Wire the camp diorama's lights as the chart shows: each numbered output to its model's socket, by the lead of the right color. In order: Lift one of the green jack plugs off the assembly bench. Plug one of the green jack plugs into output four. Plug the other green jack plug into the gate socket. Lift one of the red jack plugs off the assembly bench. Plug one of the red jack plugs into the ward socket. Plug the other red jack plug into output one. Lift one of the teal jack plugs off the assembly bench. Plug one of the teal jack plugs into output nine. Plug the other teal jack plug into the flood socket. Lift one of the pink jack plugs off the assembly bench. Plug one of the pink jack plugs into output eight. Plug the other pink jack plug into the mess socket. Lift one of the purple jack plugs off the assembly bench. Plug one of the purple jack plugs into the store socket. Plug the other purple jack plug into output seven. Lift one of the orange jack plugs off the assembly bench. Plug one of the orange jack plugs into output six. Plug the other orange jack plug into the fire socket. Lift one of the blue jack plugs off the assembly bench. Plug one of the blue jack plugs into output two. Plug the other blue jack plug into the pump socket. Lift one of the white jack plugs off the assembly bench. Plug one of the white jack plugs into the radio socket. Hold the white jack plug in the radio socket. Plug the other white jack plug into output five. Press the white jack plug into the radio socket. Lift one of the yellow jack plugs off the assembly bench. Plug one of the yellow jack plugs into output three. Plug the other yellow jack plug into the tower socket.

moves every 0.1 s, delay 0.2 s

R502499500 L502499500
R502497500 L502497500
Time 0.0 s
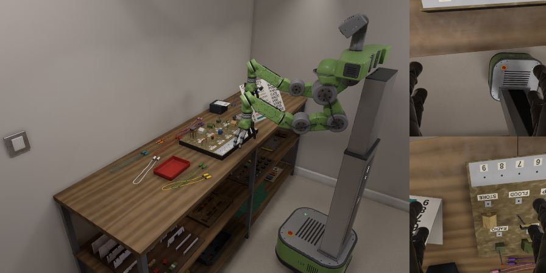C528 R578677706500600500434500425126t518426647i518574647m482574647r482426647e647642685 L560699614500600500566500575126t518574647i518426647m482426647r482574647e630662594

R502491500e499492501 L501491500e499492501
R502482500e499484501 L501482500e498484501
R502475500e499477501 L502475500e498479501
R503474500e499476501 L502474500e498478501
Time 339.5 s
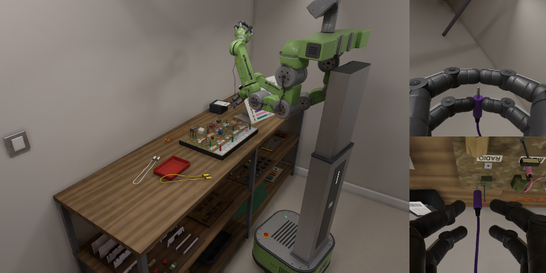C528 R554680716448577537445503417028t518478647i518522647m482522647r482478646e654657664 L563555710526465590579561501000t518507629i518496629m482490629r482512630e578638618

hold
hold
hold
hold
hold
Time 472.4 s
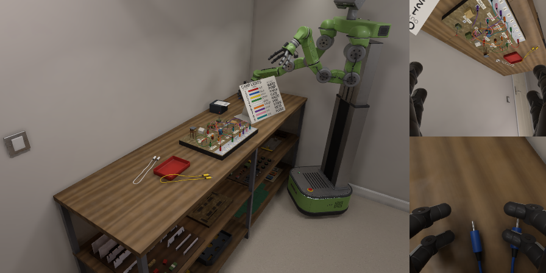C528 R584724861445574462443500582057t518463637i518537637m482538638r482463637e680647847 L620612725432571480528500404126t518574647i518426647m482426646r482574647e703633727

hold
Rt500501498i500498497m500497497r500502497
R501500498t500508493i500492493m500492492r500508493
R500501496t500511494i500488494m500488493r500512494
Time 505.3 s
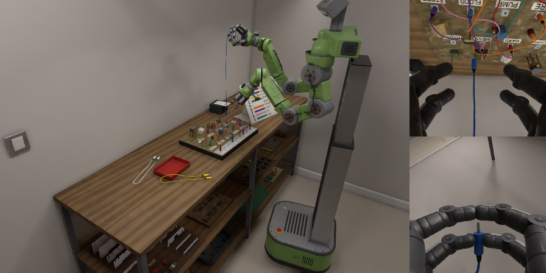C528 R539558679413466465509418557000t518493629i518504629m482512630r482489630e638642694 L554667682453582532444500417059t518538646i518462647m482463647r482538647e626659613

hold
hold
hold
hold
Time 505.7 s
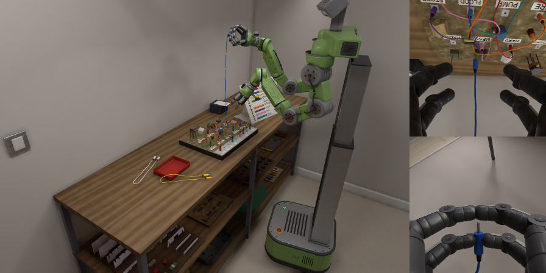C528 R539558679413466465509418557000t518493629i518504629m482512630r482489630e638642694 L554667682453582532444500417059t518538646i518462647m482463647r482538647e626659613

hold
hold
hold
hold
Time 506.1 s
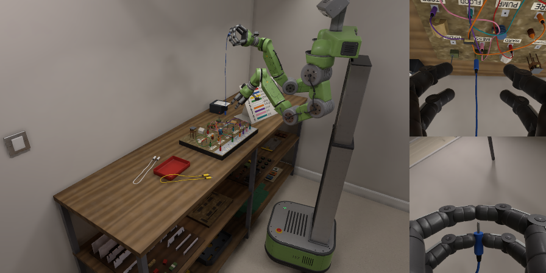C528 R539558679413466465509418557000t518493629i518504629m482512630r482489630e638642694 L554667682453582532444500417059t518538646i518462647m482463647r482538647e626659613

hold
hold
hold
hold
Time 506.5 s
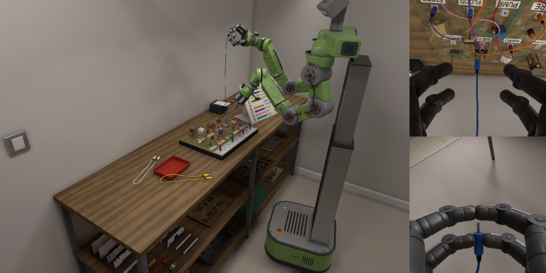C528 R539558679413466465509418557000t518493629i518504629m482512630r482489630e638642694 L554667682453582532444500417059t518538646i518462647m482463647r482538647e626659613

hold
hold
hold
hold
hold
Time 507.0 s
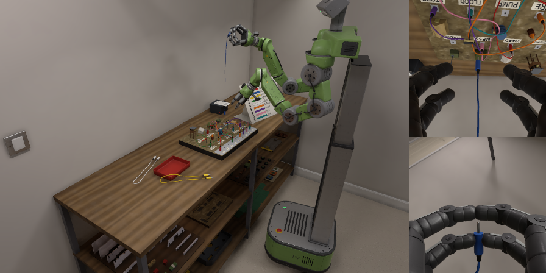C528 R539558679413466465509418557000t518493629i518504629m482512630r482489630e638642694 L554667682453582532444500417059t518538646i518462647m482463647r482538647e626659613

hold
hold
hold
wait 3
Re504496500 L492506506501500501500t500496500i500504500m500504500r500496500e498497500
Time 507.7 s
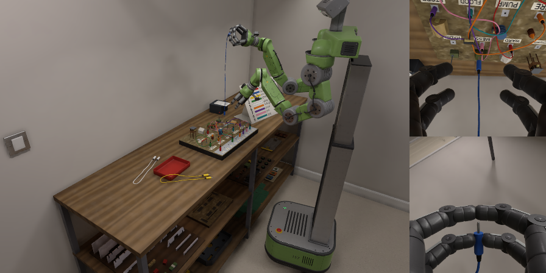C528 R539558679413466465509418557000t518493629i518504629m482512630r482489630e638642694 L554667682453582532444500417059t518538646i518462647m482463647r482538647e626659613

Re505496500 L482513512501500502500t500491500i500510500m500510500r500491500e494499505
L478517514501500503500t500488500i500512500m500512500r500488500
L478518514502500503500t500488500i500512500m500512500r500488500
L478516514502501503500t500497499i500505499m500505499r500495499
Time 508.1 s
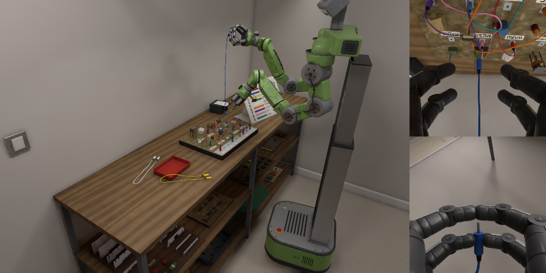C528 R539558678413466465509418557000t518493629i518504629m482512630r482489630e639641694 L549671686452581533444500417048t518532647i518468647m482468647r482533647e624658614

L479516514502501503500t500493498i500511497m500511497r500489497
L479516514502500503500t500498500i500503500m500503500r500497500
L481514512502500503500t500495500i500506499m500506499r500494499
L488508507t500501501i500498501m500498501r500502501
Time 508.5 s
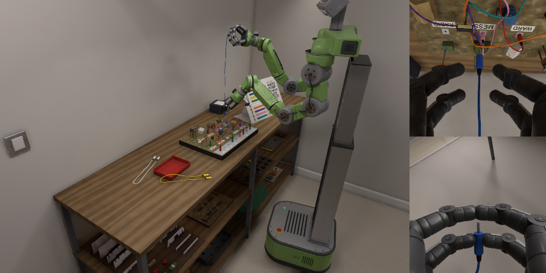C528 R539559679413466465509418557000t518493629i518504629m482512630r482489630e640641694 L539678692449579535443500418028t518523645i518479645m482479645r482521645e620660618

Lt500498500i500504500m500503500r500497500
L501500499500500501500t500501501i500498501m500497501r500502501
Li500498501m500498501
hold
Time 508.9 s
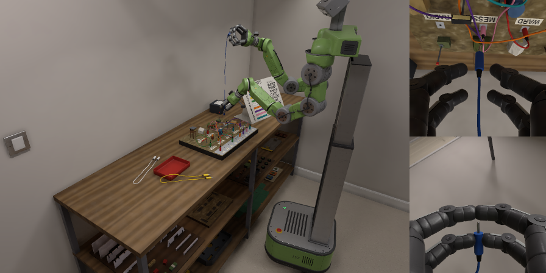C528 R539559679413466465509418557000t518493629i518504629m482512630r482489630e640641694 L534681695447577536443500418024t518521646i518481646m482481646r482520646e618660620

hold
hold
hold
hold
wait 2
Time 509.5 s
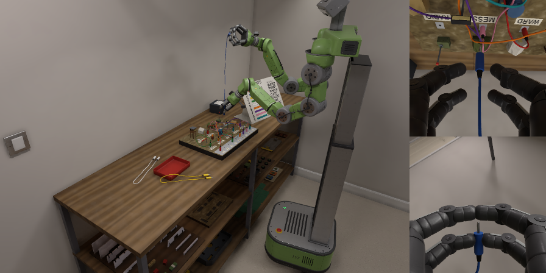C528 R539559679413466465509418557000t518493629i518504629m482512630r482489630e640641694 L535681695447577536443499418027t518522647i518478647m482478647r482521646e618660620

hold
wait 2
L496499502
L492498505
L493498503
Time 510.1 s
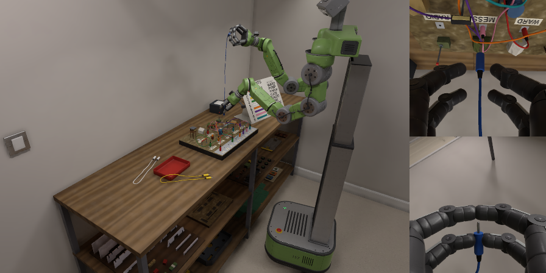C528 R539558679413466465509418557000t518493629i518504629m482512630r482489630e640641694 L534681695447577536443499418027t518522647i518478647m482478647r482521646e618660620

L498499501
hold
hold
hold
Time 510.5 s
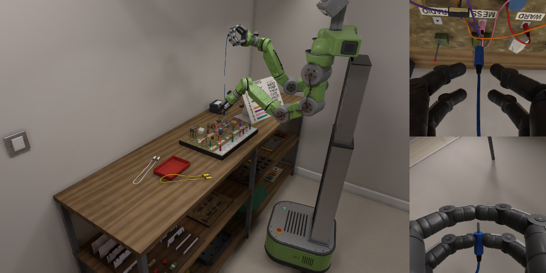C528 R539559679413466465509418557000t518493629i518504629m482512630r482489630e640641694 L532681696447577536443499418027t518522647i518478647m482478647r482521646e616659621

hold
hold
hold
hold
hold
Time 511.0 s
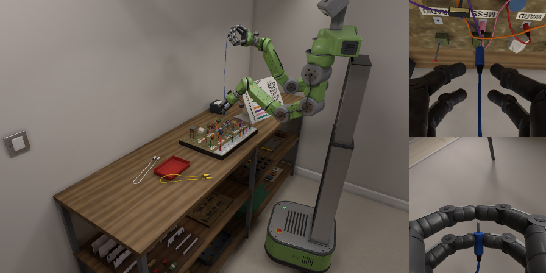C528 R539558679413466465509418557000t518493629i518504629m482512630r482489630e640641694 L532681696447577536443499418027t518522647i518478647m482478647r482521646e616659621

hold
hold
Lt500499500i500501500m500501500
L501500499t500495500i500505500m500505500r500496500
Lt500495500
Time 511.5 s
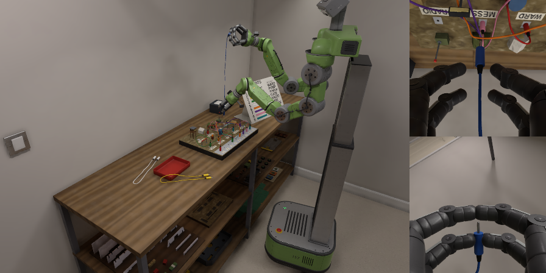C528 R539558679413466465509418557000t518493629i518504629m482512630r482489630e640641694 L532681696447577536443499418027t518522647i518478647m482478647r482521646e616659621

Lt500495500i500505500m500505500r500496500
L501499499t500495500i500505500m500505500r500496500
Lt500495500i500505500m500505500r500496500
Lt500495500i500505500m500505500r500496500
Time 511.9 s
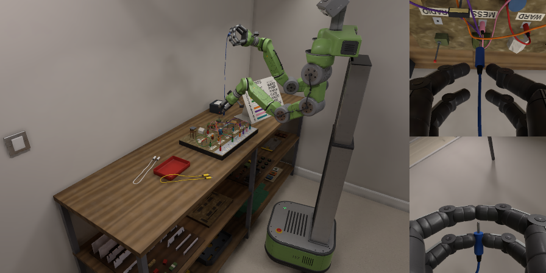C528 R539558679413466465509418557000t518493629i518504629m482512630r482489630e640641694 L532681696447577536443499418017t518516647i518483647m482483647r482518646e616659621

Lt500495500i500506500m500505500r500496500
Lt500495500i500506500m500505500r500496500
Lt500495500i500506500m500505500r500496500
Lt500500499i500501500m500505500r500496501
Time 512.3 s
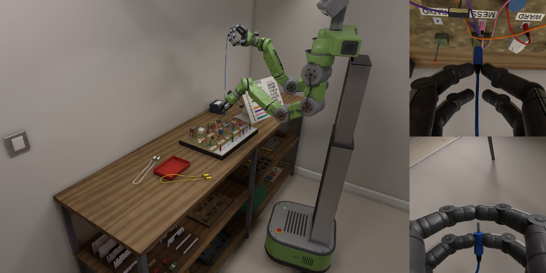C528 R539558679413466465509418557000t518493629i518504629m482512630r482489630e640641694 L532681696447577536443499418005t518510647i518489647m482489647r482513646e616659621

Lt500500499m500505500r500496500
Lr500495500
Lt500497499i500505498m500502499r500498499
Lt500494498i500510496m500506497r500493497
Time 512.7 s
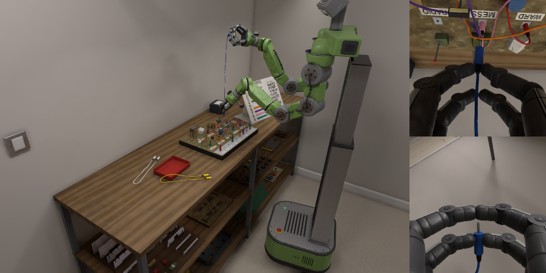C528 R539558679413466465509418557000t518493629i518504629m482512630r482489630e640641694 L532681696447577536443499418005t518510647i518489648m482494647r482509647e616659621

Lt500491496i500515494m500511494r500489494
Lt500490496i500516493m500513494r500487494
Lm500512494
hold
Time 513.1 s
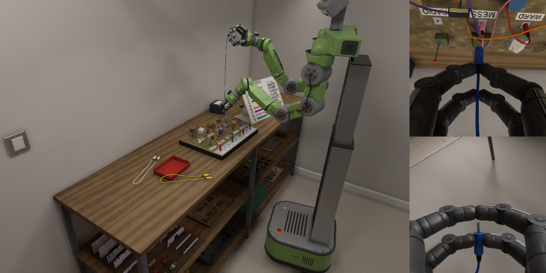C528 R539558679413466465509418557000t518493629i518504629m482512630r482489630e640641694 L532681696447577536443499418002t518509647i518491647m482495646r482507646e616659621

hold
R493518497509498500500 L501499484500499501500
R486536495519495500500 L502499469500497502500
R483545495522494501500 L501499462501496502500
R483546495521493501500 L499496463502495502500
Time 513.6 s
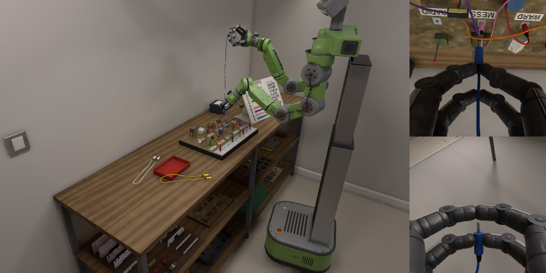C528 R538561678413468462508416553000t518493629i518504629m482512630r482489630e639642694 L532681694446577535444499417001t518509647i518492647m482496646r482507646e617660620

R483548495520493500500 L499495464502494501500
R484547496519493500500 L498495464502493501500
R486548497519493501500 L497497464502492501500
R488548498519493501500 L497499465502491500500
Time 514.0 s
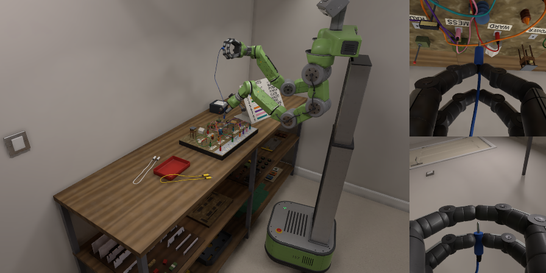C528 R530582676418481446505403525000t518493629i518504629m482512630r482489630e636646697 L532680678442574533450500414001t518509647i518492647m482496646r482507646e623663611

R489548498518493501500 L498501465502491499500
R490548498518493501500 L499504464502492499500
R492550499518492502500 L499507465501492499500
R495551500518492502500 L500509466500491498500
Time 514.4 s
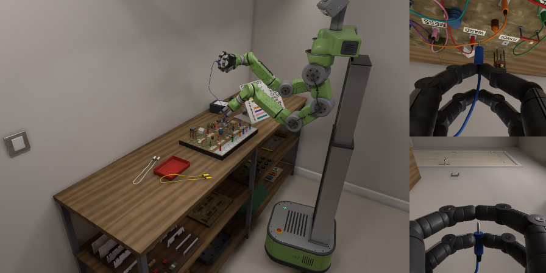C528 R524603674424496435506400499000t518493629i518504629m482512630r482489630e634649699 L530680663439573529461503408001t518509647i518492647m482496646r482507646e628664605

R497551501517492502500 L501511467500491498500
R499549502517492503500 L503514468499492498500
R500550504518491504500 L505516469499492498500
R502550505518491505500 L505519472499493498500
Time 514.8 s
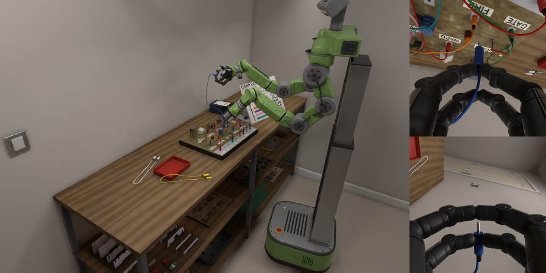C528 R521626674432512427512404474000t518493629i518504629m482512630r482489630e631651701 L530684647437575522472505404001t518509647i518492647m482496646r482507646e633665600

R504549506517491506500 L504526479499495498500
R506548508517490507500 L503529487499497499500
R508547510517490508500 L502526494
R510548512517490508500 L502520499
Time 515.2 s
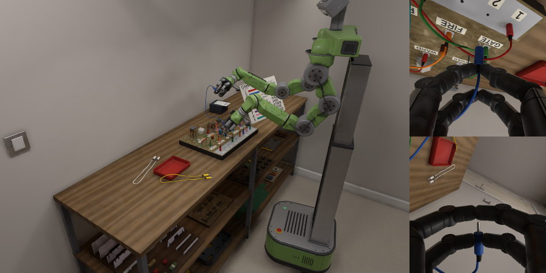C528 R522649676441526424524415453000t518493629i518504629m482512630r482489630e630653702 L531693636438577515482505402001t518509647i518492647m482496646r482507646e638667597

R513547514518489509500 L502516501
R514542514516490510500 L501512500
R509526509510494506500 L501506500
R504508502504498502500
